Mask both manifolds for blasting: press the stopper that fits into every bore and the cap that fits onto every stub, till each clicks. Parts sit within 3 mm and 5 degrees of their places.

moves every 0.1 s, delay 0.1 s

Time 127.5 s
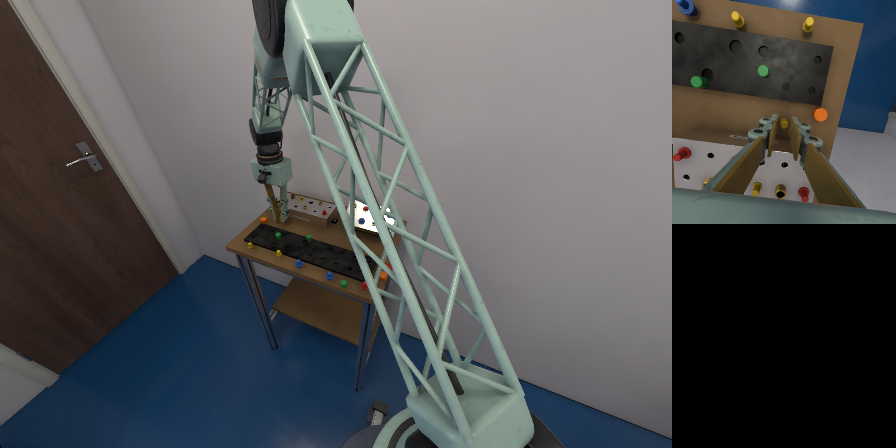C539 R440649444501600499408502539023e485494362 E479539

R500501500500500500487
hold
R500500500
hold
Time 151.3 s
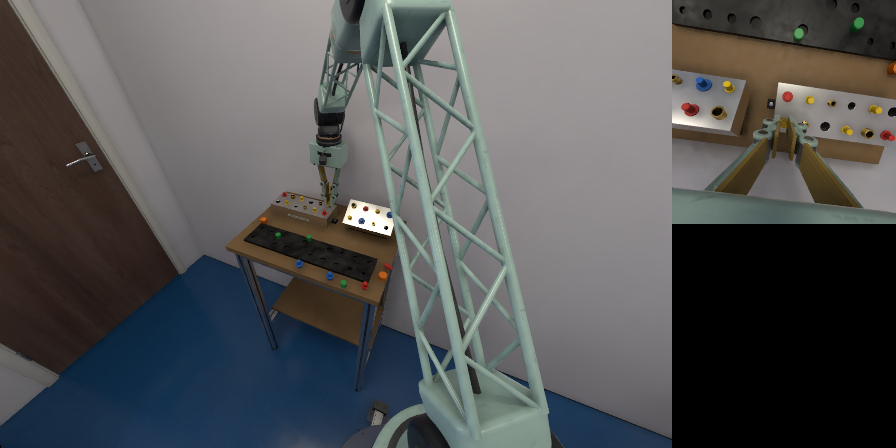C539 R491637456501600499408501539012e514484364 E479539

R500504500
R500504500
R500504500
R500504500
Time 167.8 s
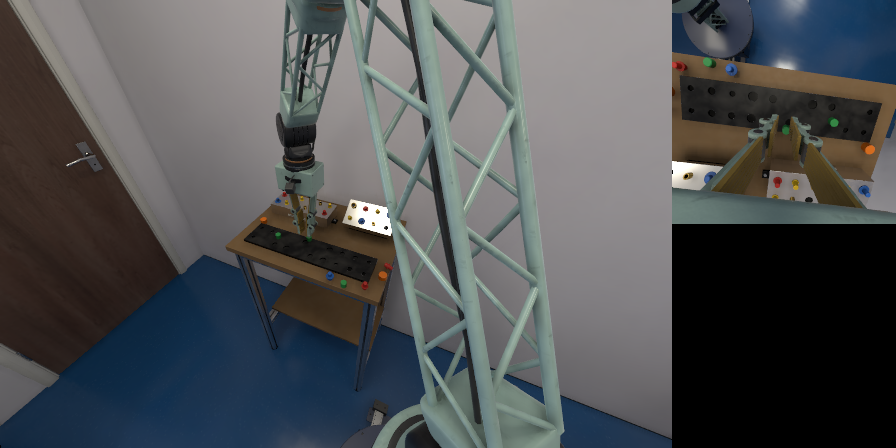C539 R474635402501600500408501540023e507462330 E479539

R520505466
R520505466
R521506465
R521506465
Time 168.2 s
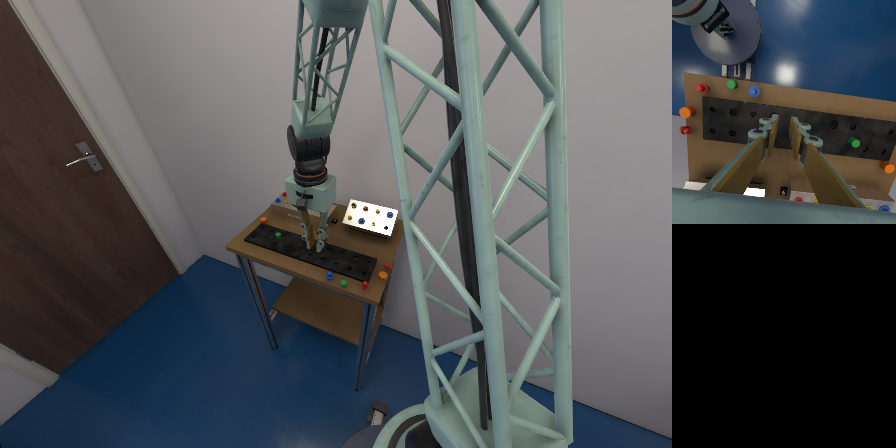C539 R483638387501600500408501539023e512458323 E479539

R520506467
R517507473
R513508481
R508509489
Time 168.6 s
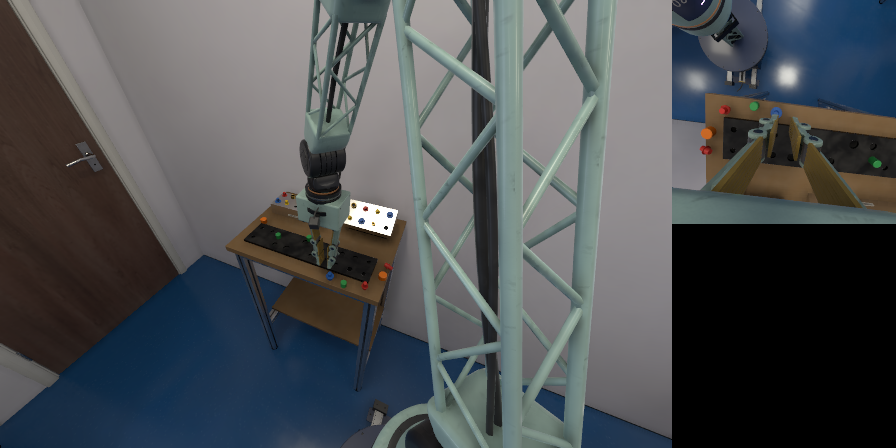C539 R491641374501600500408501540023e515455319 E479539

R504510495
R501507498
hold
hold
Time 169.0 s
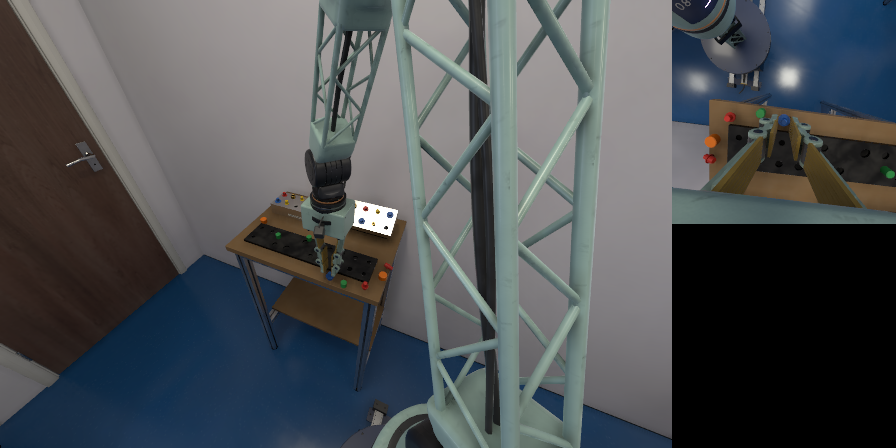C539 R493644372501600499408502539023e514456321 E479539

hold
R500504500
R500508501
R500510501
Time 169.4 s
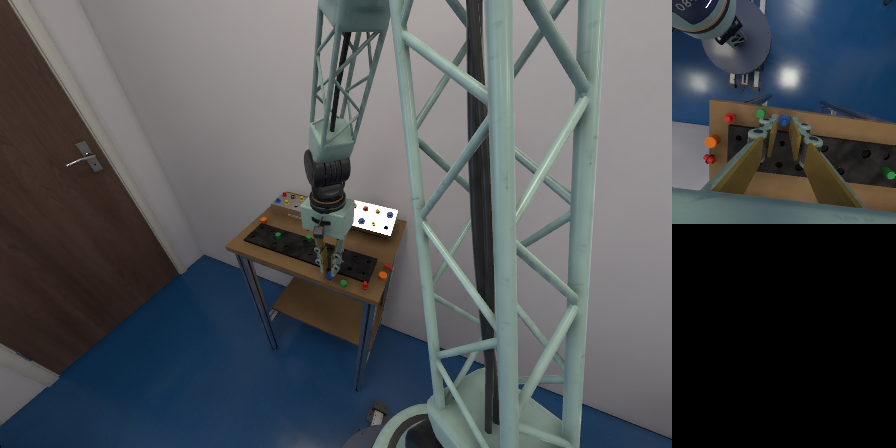C539 R493645372502600499408502539023e514457322 E479539

R500509500501500500500
R500507500
R500504500
R500502500
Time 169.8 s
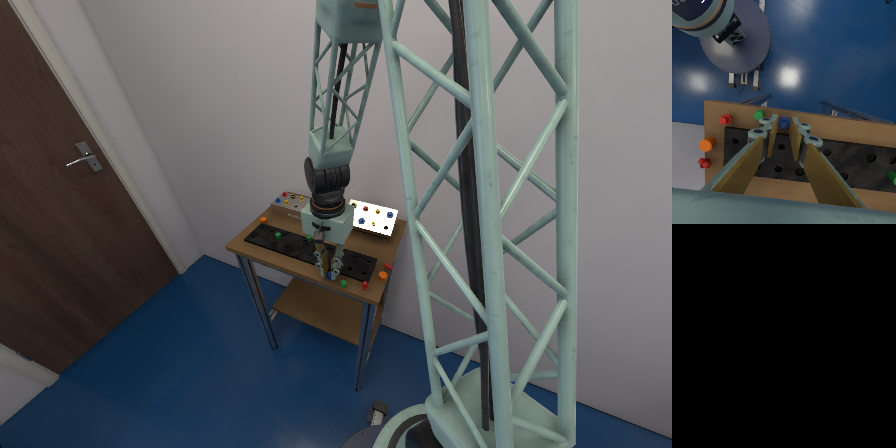C539 R493649372502600499408502540023e512459325 E479539

R500502500
hold
hold
R500499500500500500487
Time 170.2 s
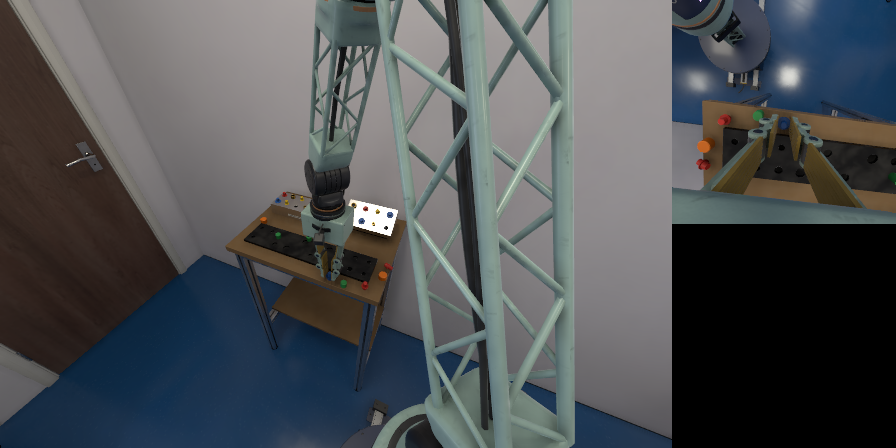C539 R493650372502600499408502539023e512459325 E479539

hold
hold
hold
hold
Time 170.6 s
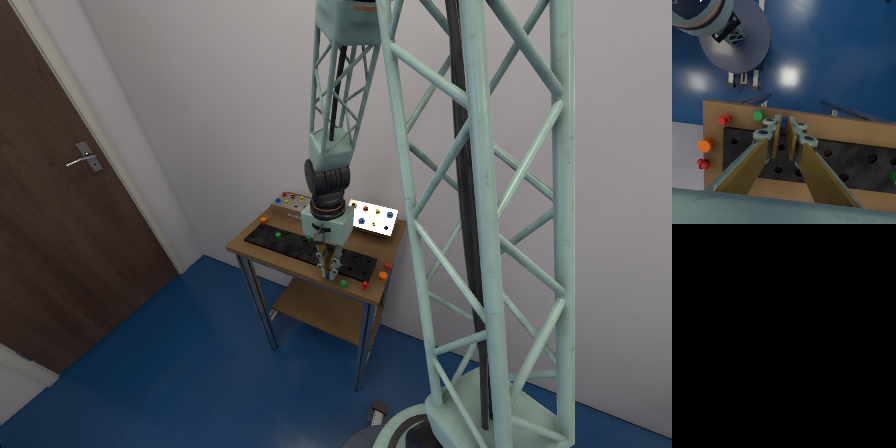C539 R493649372502600499408502539012e512459325 E479539

hold
R500493500
R500485502
R499480509
R496479517
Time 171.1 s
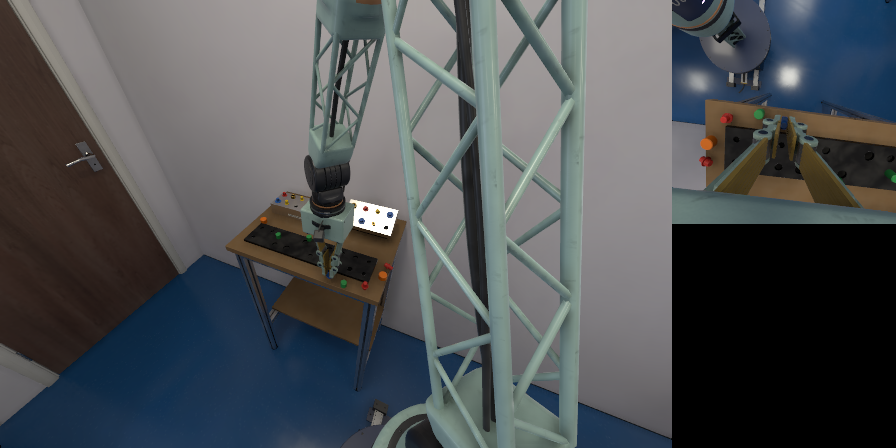C539 R493645373502600500408502539012e514456321 E479539

R494480525
R493482530
R492484533
R492485533
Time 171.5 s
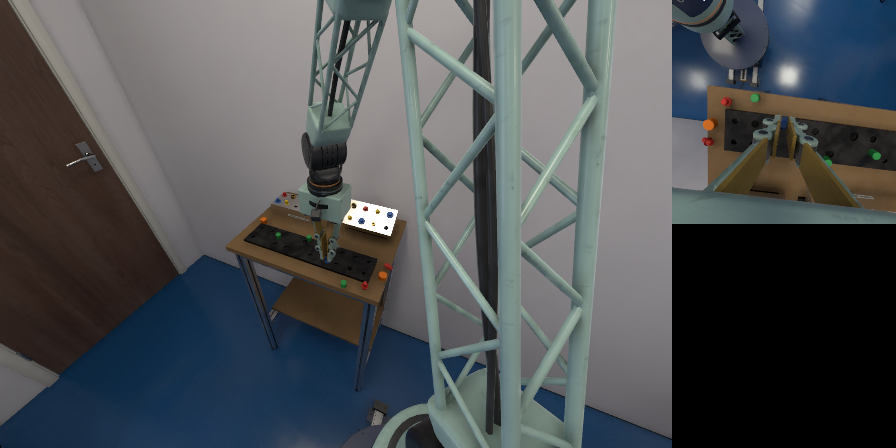C539 R490636384502600499408502539012e515456321 E479539

R492485534
R492486534
R491490535
R491495535
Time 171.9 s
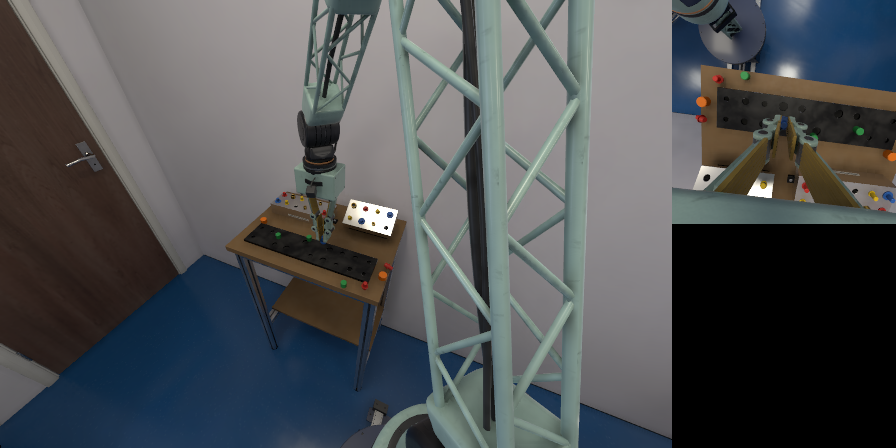C539 R486629399502600498408502539012e514459327 E479539

R491500536
R492501537
R491500538
R491500538
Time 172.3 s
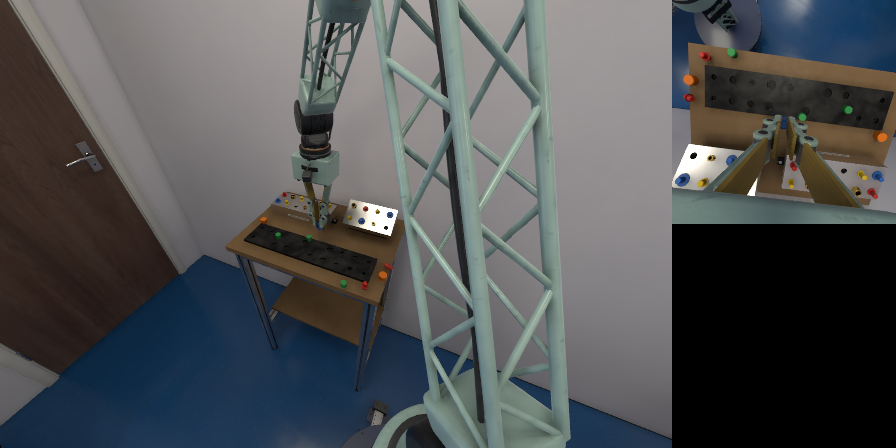C539 R482629415502600498408503539012e512465337 E479539

R490500538
R490501538
R490501537
R491501537
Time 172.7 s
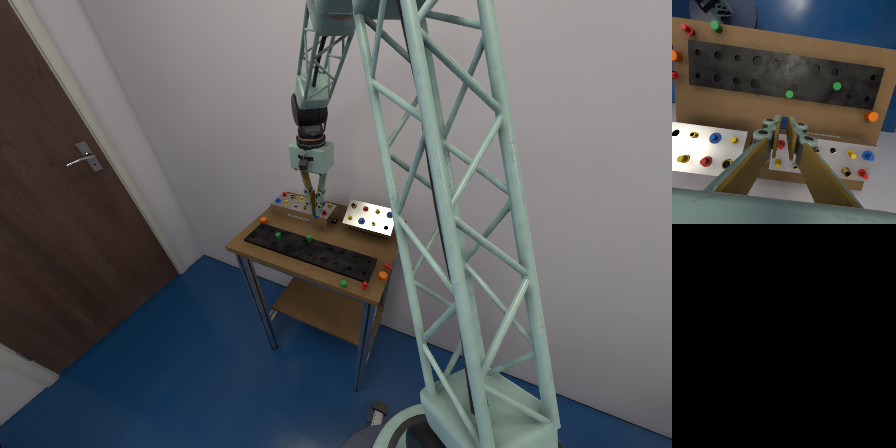C539 R478628432502600498408503539012e508473347 E479539

R491501537
R491501537
R492501537
R492501537
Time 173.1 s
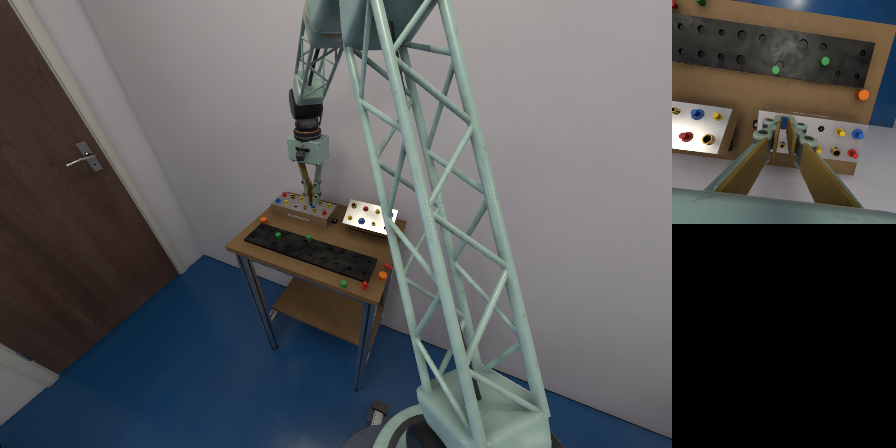C539 R473628448502600498408503539012e506482358 E479539

R493502536502499501500
R493504533
R495509523
R497515512
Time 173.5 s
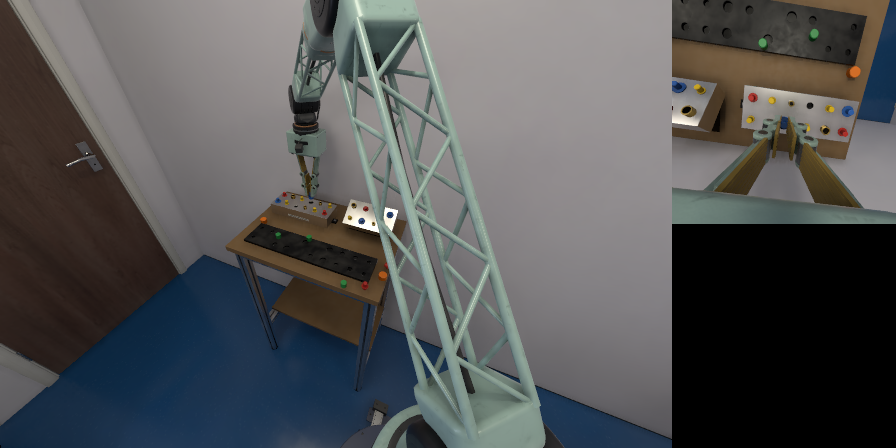C539 R470630463502600498408503539012e504491367 E479539

R500516503
R500513500
R500506499
R500502499
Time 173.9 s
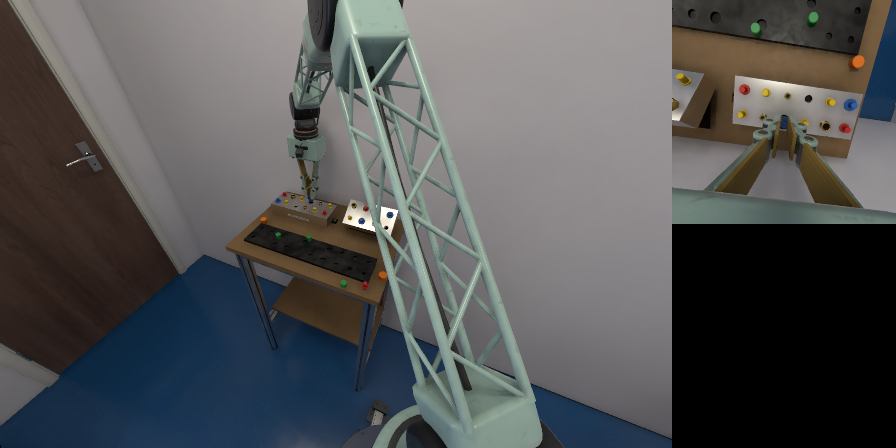C539 R470636465502600499408502539012e503493369 E479539

hold
hold
hold
R500501500
R499502499
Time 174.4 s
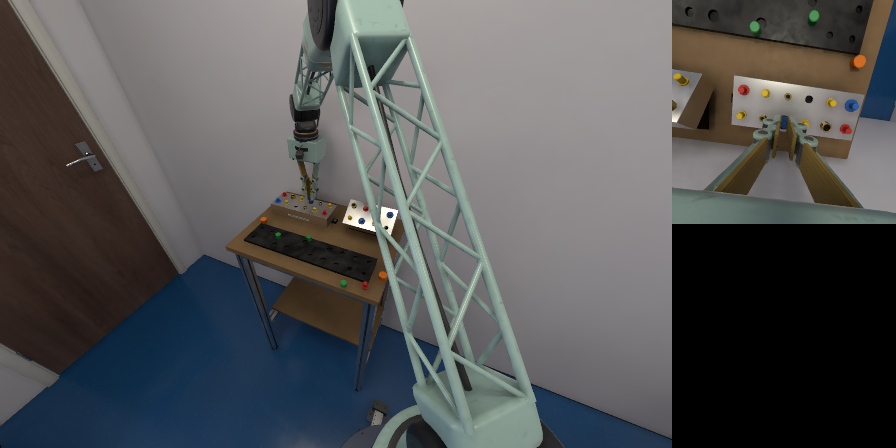C539 R470636465501600500408501539012e503492368 E479539

R499504499
R500504499
R501505500
R500505500
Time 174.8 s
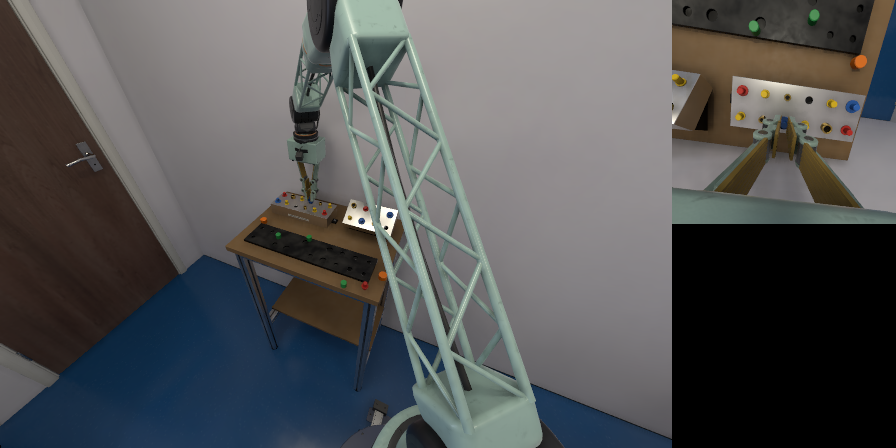C539 R470637464501600499408502539012e503493369 E479539

R499505500
R500504500
R500503500
R500503500
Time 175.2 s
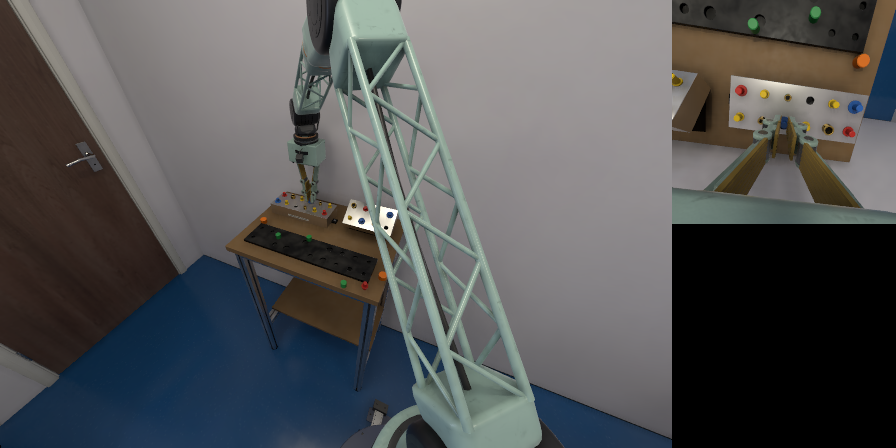C539 R470639464501600499408502539012e503494369 E479539

hold
R500502500
hold
R499503500
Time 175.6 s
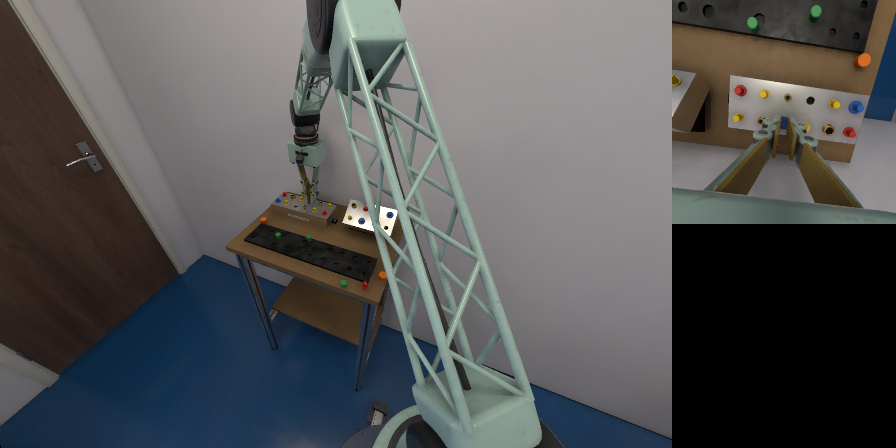C539 R470640464501600500408501539012e503494370 E479539

R500503500
R500504500
hold
R500505500
R500505500
R500500500
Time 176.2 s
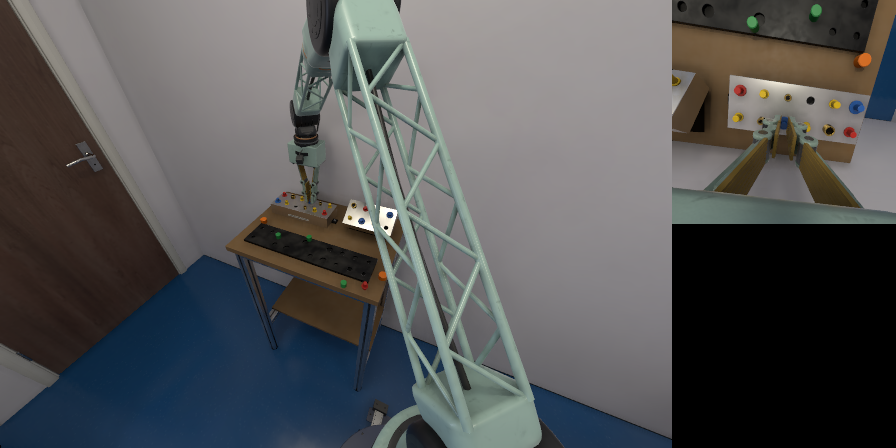C539 R470640465501600500408501539012e502494370 E479539

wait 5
R499499499
hold
hold
hold
hold
R499498500500500500510
hold
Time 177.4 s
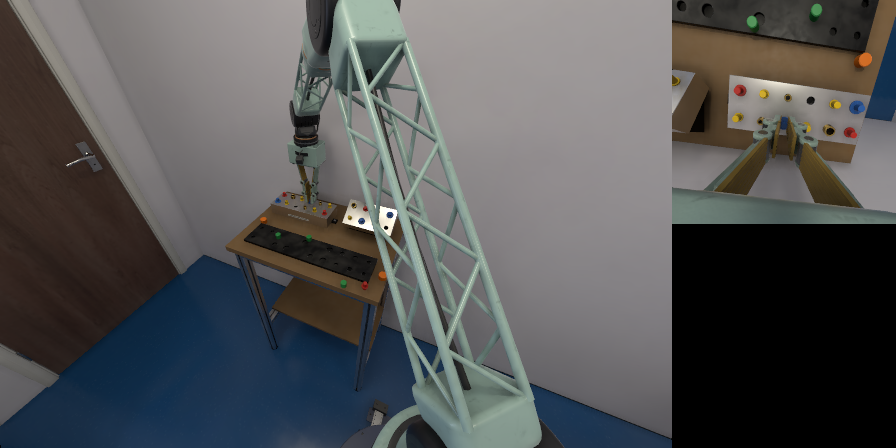C539 R470640464502600500408502539012e502494370 E479539

hold
hold
R500500500
hold
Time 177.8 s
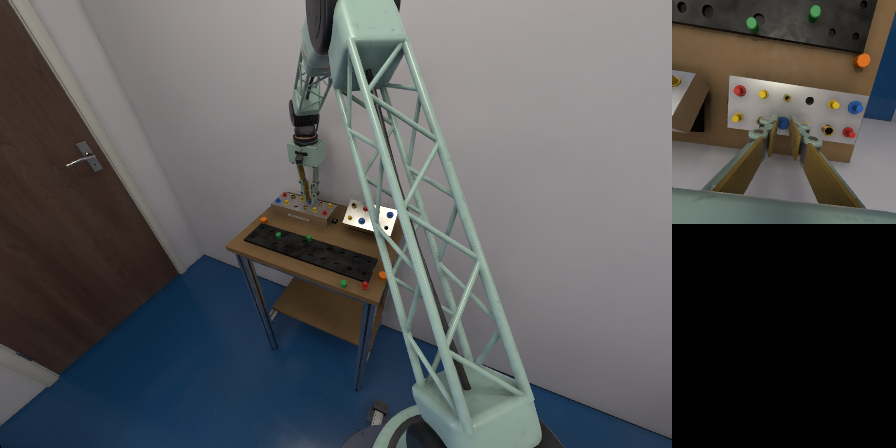C539 R470640464502600500408502539022e502494369 E479539

hold
hold
R500492499
R501484497
R506483489
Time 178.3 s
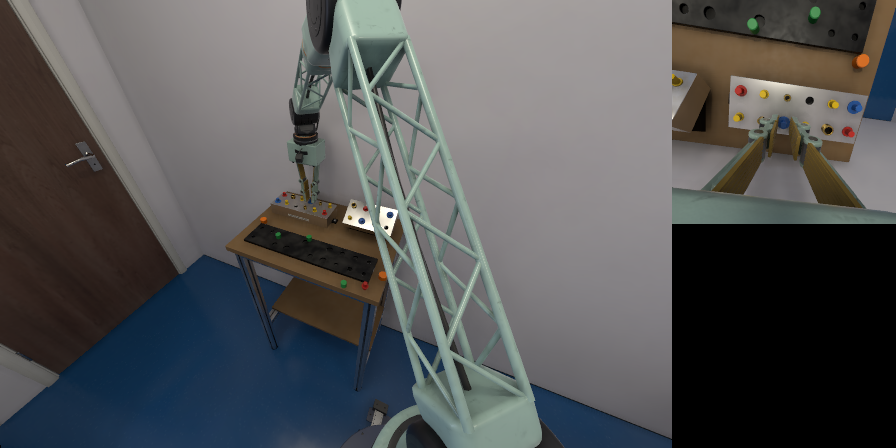C539 R470636464502600500408501539022e503492368 E479539

R511489479
R516494470
R519497464499500500500
R519499462
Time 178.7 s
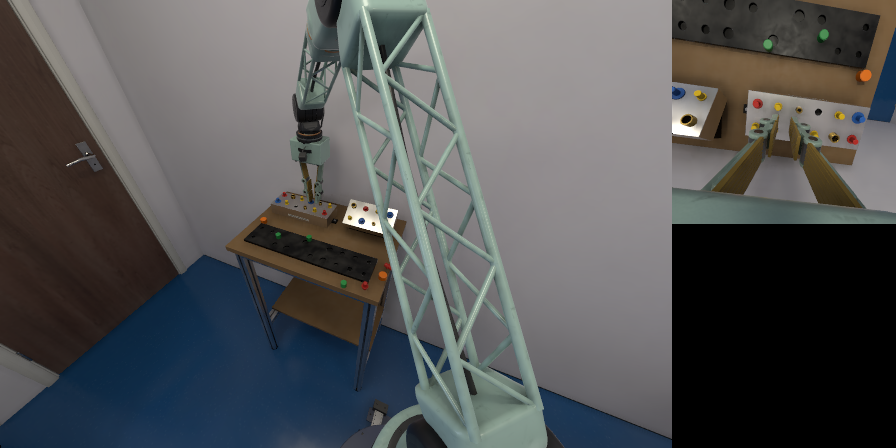C539 R476633451501600500408501539022e507482359 E479539

R518499463
R517500464
R518500463
R519501462
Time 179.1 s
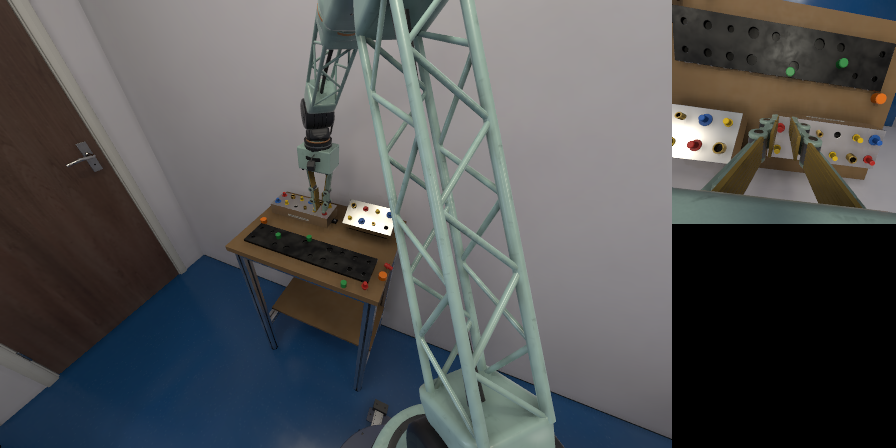C539 R484633435501600501408500539022e512473349 E479539

R519501462
R518500462
R518500462
R518500462
